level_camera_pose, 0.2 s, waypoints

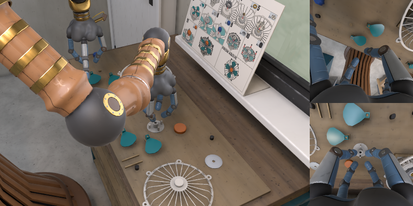R 4 735 802, -1 100 0, 29 0 96, 40, tips 0 -31 179, 29 0 179, 0 29 179, -29 0 179. L -267 680 1058, 0 100 0, 99 0 12, 30, tips 0 25 179, 146 0 157, 0 -25 179, -146 0 157. Base. Camera 819, 0 65 76, 100 0 0
R501684451499600500529500596040t500500500i500500500m500500500r500500500 L433670514500600500599500512030t500500500i500500500m500500500r500500500 B500500500

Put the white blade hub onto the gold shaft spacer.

R501686450500600500530500595037t500502500i498500500m500498500r502500500
